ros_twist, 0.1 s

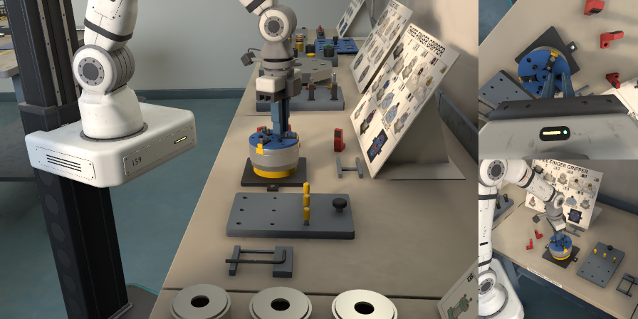R 457 132 102, 1 0 -100, 6 100 1, 14. Base. Camera 981 -771 468, -53 75 -39, 83 56 -5

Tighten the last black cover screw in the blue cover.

twist: {linear: {x: 0.003, y: 0.001, z: 0.001}, angular: {x: 0.01, y: 0.01, z: 0.17}}
gripper: {position: 0.014}
cmd_vel: {linear: {x: 0.000, y: 0.000}, angular: {z: 0.00}}
